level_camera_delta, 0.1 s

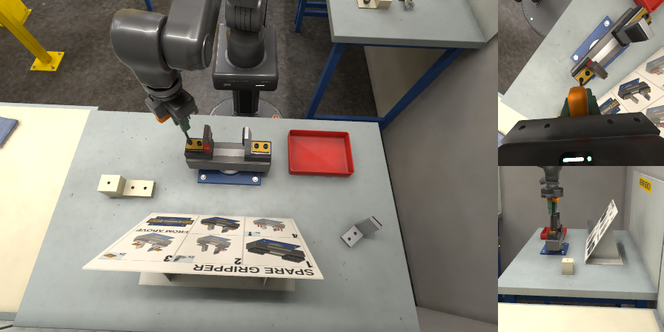R -152 484 314, 0 100 0, 73 0 -68, 17. Camera 719, 2 92 39, 100 -2 0

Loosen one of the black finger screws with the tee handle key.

R505500500500554500483
